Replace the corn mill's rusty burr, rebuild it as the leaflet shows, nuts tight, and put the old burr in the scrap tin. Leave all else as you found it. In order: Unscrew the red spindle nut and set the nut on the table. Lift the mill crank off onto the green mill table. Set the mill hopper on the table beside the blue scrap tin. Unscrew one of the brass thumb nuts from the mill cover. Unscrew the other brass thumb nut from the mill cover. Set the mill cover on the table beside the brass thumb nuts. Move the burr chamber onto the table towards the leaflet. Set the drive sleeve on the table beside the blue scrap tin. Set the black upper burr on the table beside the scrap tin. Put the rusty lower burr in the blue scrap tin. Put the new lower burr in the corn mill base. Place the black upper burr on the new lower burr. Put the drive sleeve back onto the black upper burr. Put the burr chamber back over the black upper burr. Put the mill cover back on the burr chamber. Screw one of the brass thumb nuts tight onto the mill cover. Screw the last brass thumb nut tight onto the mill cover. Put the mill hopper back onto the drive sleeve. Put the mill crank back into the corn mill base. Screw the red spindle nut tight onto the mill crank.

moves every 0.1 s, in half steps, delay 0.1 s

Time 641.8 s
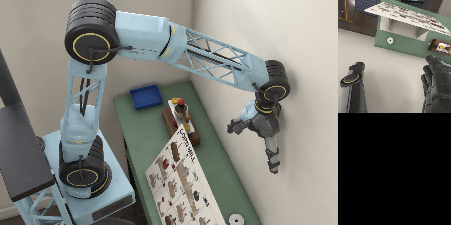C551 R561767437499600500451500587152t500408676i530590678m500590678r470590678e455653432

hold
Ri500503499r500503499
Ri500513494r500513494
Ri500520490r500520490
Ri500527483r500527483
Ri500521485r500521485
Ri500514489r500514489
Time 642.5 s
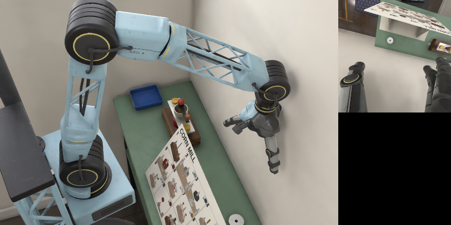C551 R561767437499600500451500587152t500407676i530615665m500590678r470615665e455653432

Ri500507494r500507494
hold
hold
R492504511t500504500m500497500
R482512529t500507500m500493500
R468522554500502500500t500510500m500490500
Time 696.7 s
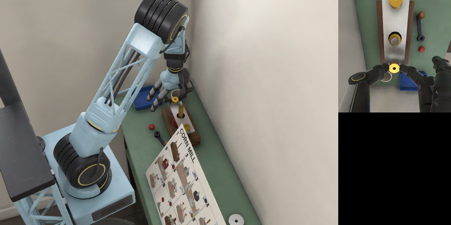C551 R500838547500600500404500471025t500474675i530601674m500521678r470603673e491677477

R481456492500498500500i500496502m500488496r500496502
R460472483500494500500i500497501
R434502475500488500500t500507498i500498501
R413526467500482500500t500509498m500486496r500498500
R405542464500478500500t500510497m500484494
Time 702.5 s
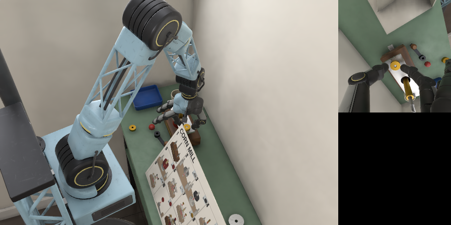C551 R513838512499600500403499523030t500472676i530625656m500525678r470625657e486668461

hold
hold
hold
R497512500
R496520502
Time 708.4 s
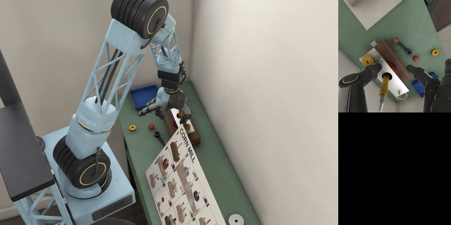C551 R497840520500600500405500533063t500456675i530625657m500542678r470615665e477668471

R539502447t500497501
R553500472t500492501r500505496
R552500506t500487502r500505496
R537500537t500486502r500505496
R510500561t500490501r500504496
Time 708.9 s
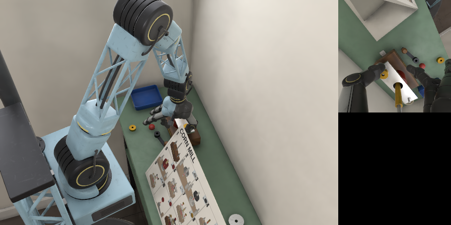C551 R504840509500600500406500534059t500460675i530625657m500542678r470621661e481667464

R483500564
R461500551t500502500e480504538
R450500528t500508499
R452500495t500511499
R465500463t500511499
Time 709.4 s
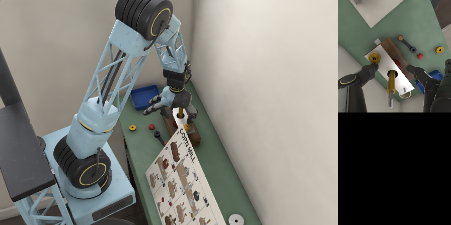C551 R501840523500600500406500533073t500446676i530625657m500542678r470624657e479669471

R492500440t500507500
R518500434
R540500448
R553502472t500492501
R551502508t500488502
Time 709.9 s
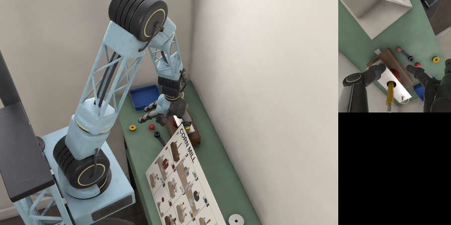C551 R500839510500600500406500533053t500466674i530625657m500542678r470625657e479666465

R540502534t500487502
R523498534t500491501
R507500517
hold
Rt500502499
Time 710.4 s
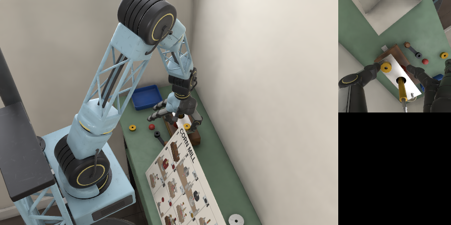C551 R507840514500600500406500534068t500450676i530625657m500542678r470625657e483668466

R499500504t500503499
R488496523t500504499
R474496546
R459496547t500507500
R447498528t500511500
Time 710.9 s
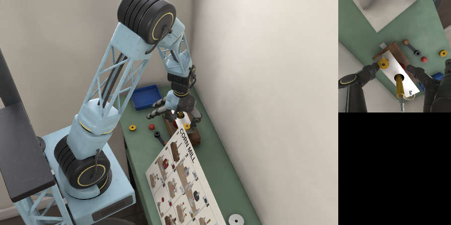C551 R505839518500600500406500533072t500446676i530625657m500542678r470625657e482669468

R450498491t500513500
R467500464
R496500445t500502500
R518500441t500498500
R538500451t500494500
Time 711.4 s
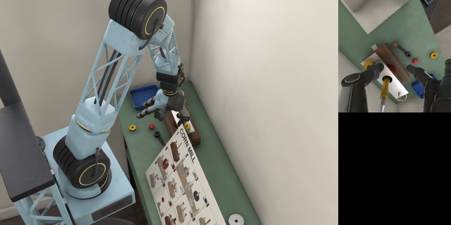C551 R496839516500600500406500533058t500461675i530625657m500542678r470625657e477666468

R553500472t500490501
R550500506t500488501
R535500537t500489501
R508500557t500493501
R483500564e491510540
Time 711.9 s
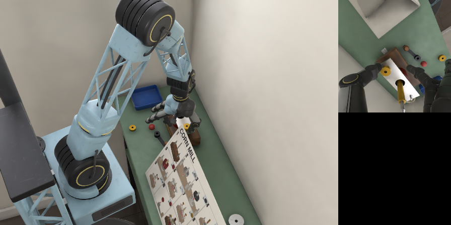C551 R506839513500600500406500534068t500450676i530625657m500542678r470625657e482668466

R461500551t500502500
R449500530t500508500
R450500494t500511499
R464500461t500512499
R490500439t500508499
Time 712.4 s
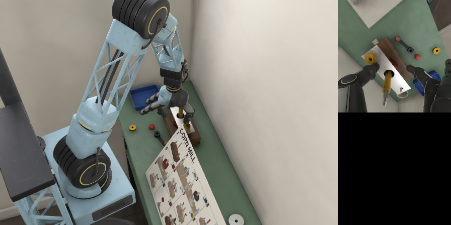C551 R497839521501600501405500531066t500453676i530625657m500542678r470625657e477667470

R517500433t500503500
R541502451t500498501
R552502473t500494501
R549502508t500492502
R538500533t500501501m500499500
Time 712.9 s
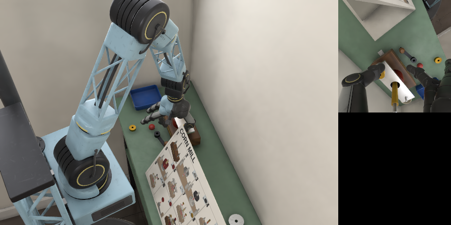C551 R503839509500600500406500533059t500459675i530625657m500542678r470625657e481667464

R527500527t500500501m500495500
R523502509t500501500m500492501
R521504495m500490500
R521502495t500506499i500499501m500496500r500499501
R515500496t500512498i500495504m500491498r500494505
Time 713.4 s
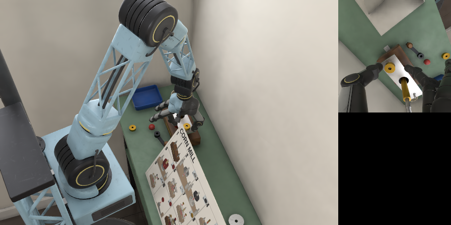C551 R510839513500600500406500533055t500456676i530625657m500535678r470625657e484668464

R511500495t500503500i500501500m500498500r500501500
Rt500503500m500496500
Rt500504500m500498501
Rt500505500m500496500r500501499
Rt500505500m500496500
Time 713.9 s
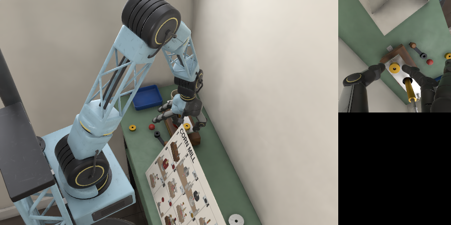C551 R512840512500600500406500533042t500464676i530625656m500529678r470624657e485669464

Rt500505500m500496500
Rt500504500m500496500
Rt500504500m500496500
Rt500504500m500496500
Rt500504500m500499500
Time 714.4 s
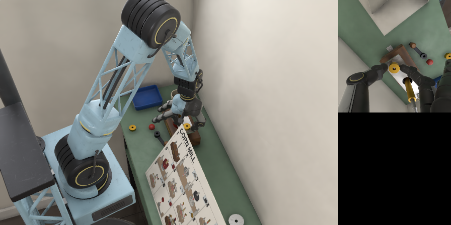C551 R512840512500600500406500533029t500471676i530625656m500523678r470625657e485669464

Rt500504500m500501500
Rt500502499i500499501m500495498r500499501
Rt500507497i500494505m500485495r500494505
Rt500512496i500493506m500478492r500493506
Rt500513496i500493506m500478492r500492506
Ri500492506r500492506
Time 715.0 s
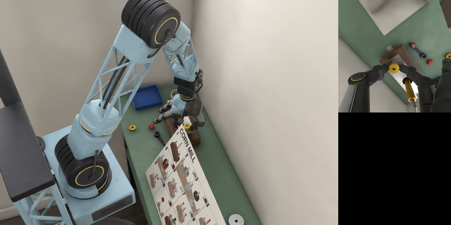C551 R512840512500600500406500533024t500474675i530620661m500521677r470619662e485669464

Ri500492506r500492506
Ri500492506r500492505
Ri500492505r500492505
Ri500492505r500492505
R500496500i500494504r500492505
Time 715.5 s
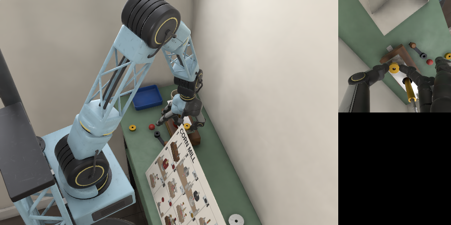C551 R512840512500600500406500533023t500474675i530606671m500521677r470606671e485669464

R500476500500496500500i500493504r500492504
R497452500500492500500i500496502r500493503
R486428502500482500500i500498501r500495502
R469420505500472500500i500498501r500496502
R448440507500466500500
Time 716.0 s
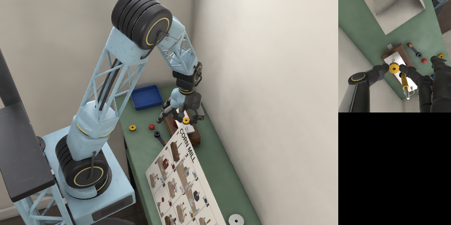C551 R510829512500600500403500524023t500474675i530601674m500521677r470596675e480664458

R429474506500464500500
R425508505499462502500
R427528502499462502500
R434540496500464500500
R439546493500464500500
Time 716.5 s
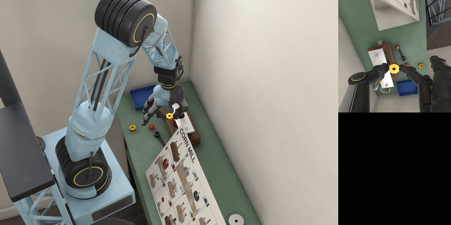C551 R493827513500600500400500492023t500474675i530599675m500521677r470594676e471660454

R443552491499462502500e512516541
R448556490499462502500
R452562488500464500500
R458564487502464501500
R467562488502468501500
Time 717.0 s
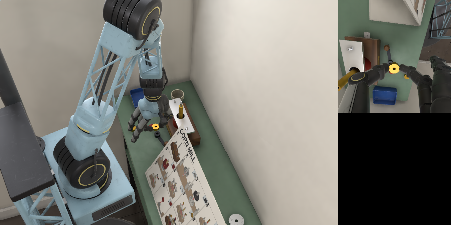C551 R478843510500600500410500456023t500474675i530599675m500521677r470594677e475666469

R476556492500474500500
R479552492500478500500
R483550493500482500500
R489550495501484498500
R492548497501486498500
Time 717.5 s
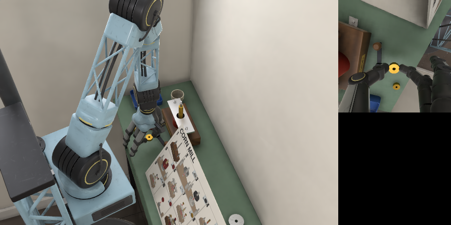C551 R474856508499600500419499441023t500474675i530599675m500521677r470594677e474672484

R496544499500488497500
R498536499498494499500
R500524500
hold
hold
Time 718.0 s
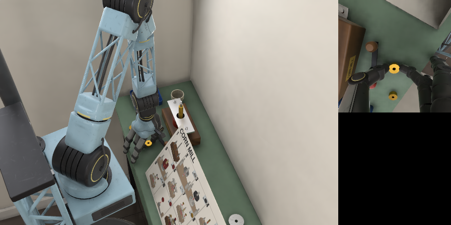C551 R473865508500600500424500435023t500474675i530599675m500521677r470594677e467680501

R500500500
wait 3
Rt500511496i500499500m500482493
Rt500505499m500492498
Rt500499500i500501500m500500501
Ri500501500m500501500
hold
Rt500500499m500501500
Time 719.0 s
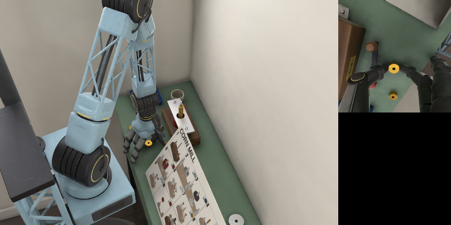C551 R473865508500600500423500436026t500472676i530599675m500522678r470594677e467680501

Rt500498500m500502500
Rt500496500m500505500
Rt500496500
Rm500505500
R500500500t500497500
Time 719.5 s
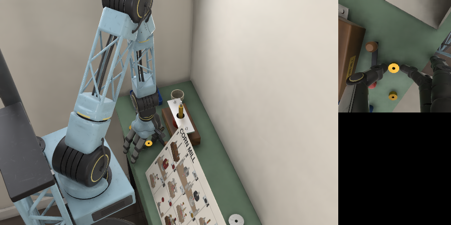C551 R473865508500600500423500436034t500469675i530599675m500526678r470594677e467680501

R500488500
R501472498t500499500
R501454498t500501500i500510494m500501500r500513494
R501444498t500502500i500514491r500517491e522456419
R500446500i500515490r500517490e514460423
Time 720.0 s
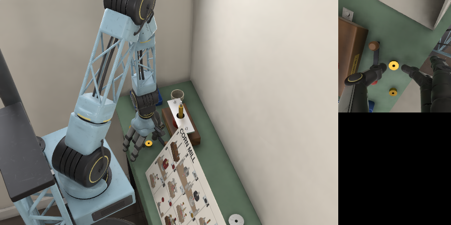C551 R473858508500600500424500436038t500467675i530604672m500528678r470601674e471673488

R498456499i500514490r500514490e513470435
R500474500i500512491r500514490e512484457
Ri500508493r500511492e509494481
R500500500t500500501i500505496
hold
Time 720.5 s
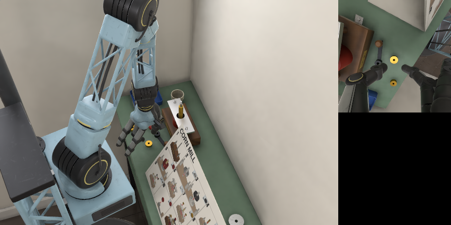C551 R473850508500600500423500436037t500469675i530623659m500529678r470622659e472669479

Ri500505495r500501499
Rt500495502i500502498m500505502r500498501
Rt500478506i500492506m500521505r500490508
Rt500461505i500481513m500544504r500480513
Rt500449499i500475515m500547500r500476514
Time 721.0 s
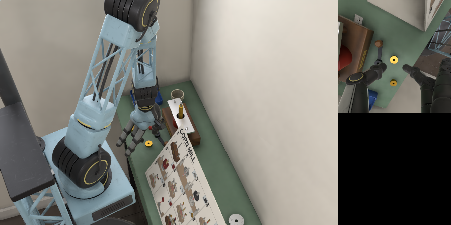C551 R473850508500600500424500436062t500457680i530615665m500542682r470614666e472669479

Ri500484509m500540495r500482509
Ri500494502r500492502
Rt500486495r500501498
Rt500492497
R500498500t500495498i500498499m500500499r500501499
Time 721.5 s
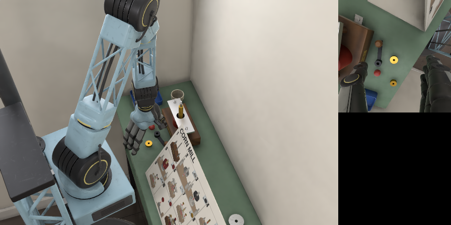C551 R473850508500600500424500436152t500411677i530592678m500590678r470590679e472669479

R500484500t500502499i500494500m500496500r500495500
R500462500t500507500i500491500m500493500r500491500
R503436502500506500500t500509500i500490500m500491500r500490500e486462423
R507416507500510500500t500510500i500490500m500490500r500491500e462454413
R510408520500512500500t500509500i500490500m500490500r500490500e452456413
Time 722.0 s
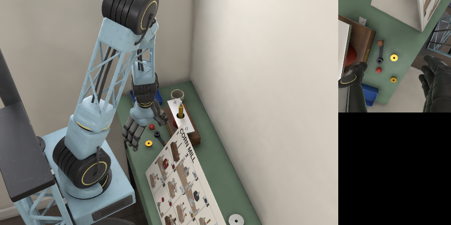C551 R473841508500600500422500438141t500417677i530581678m500580678r470581679e468662466

R517406532502514501500t500507500i500490500m500490500r500490500e454464424
R529418548500516503500t500506499i500490500m500490500r500490499e471478452
R542436565499516502500t500506499i500489500m500489500r500490499e495494484
R552464578499518502500t500507500i500489500m500489500r500490500
R562492582500518500500t500508500i500489500m500489500r500490500
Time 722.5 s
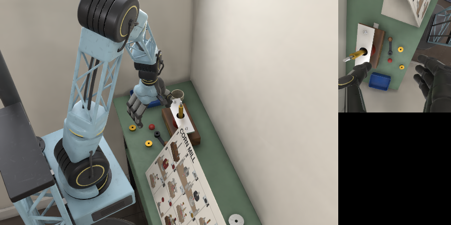C551 R480821520500600500415500448113t500427676i530564678m500564678r470565678e463658456

R567518578500518500500t500509500i500489500m500489500r500489500
R569536572500516500500t500509500i500488500m500489500r500488500
R563554563503516500500t500509500i500490500m500490500r500489500
R557568551501516498500t500510500i500495500m500495500r500495500
R543576536501514498500t500510500i500497500m500496500r500496500
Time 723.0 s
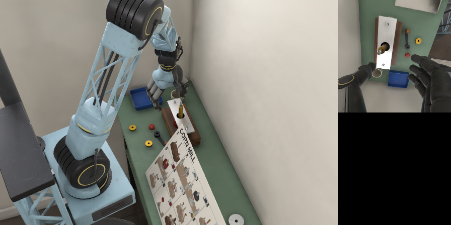C551 R496828538499600500408499462086t500439676i530548678m500548678r470548678e480669472

R528578523501510498500t500510500i500498500
R515566511t500499500i500499500m500499500r500499500
R505548504t500509499i500493499m500494499r500493499
R500528500t500501500i500499500m500499500r500499500
R500510497501502498500t500504499m500501500
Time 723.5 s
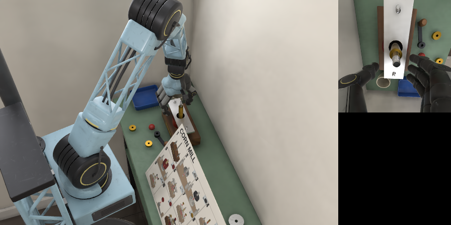C551 R502845543500600499405499467071t500449676i530543678m500543678r470543678e488678482

Rt500502500
hold
Rt500501500i500499500m500499500r500499500
Rt500503500i500496500m500496500r500496500
R500500500t500505500i500495500m500495500r500495500
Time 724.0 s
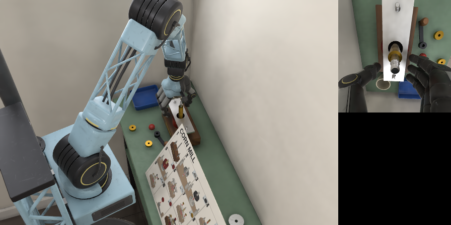C551 R502845542500600500405500468069t500452676i530544678m500544678r470544678e487678482

Rt500505500i500495500m500495500r500495500
Rt500505500i500495500m500495500r500495500
Rt500505500i500495500m500495500r500495500
Rt500505500i500495500m500495500r500495500
Rt500505500i500495500m500495500r500495500
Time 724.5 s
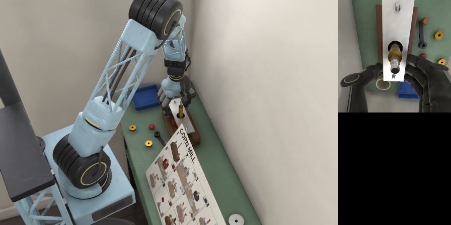C551 R502845542500600500405500468057t500458676i530537678m500538678r470537678e487678482

Rt500501500i500499500m500499500r500499500
R500500500t500516496i500492498m500493498r500492498
Rt500530491i500485496m500485496r500485496
Rt500539485i500479494m500480494r500480494
Rt500538486
Rt500538486i500479494m500479494r500479494
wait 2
R500476500
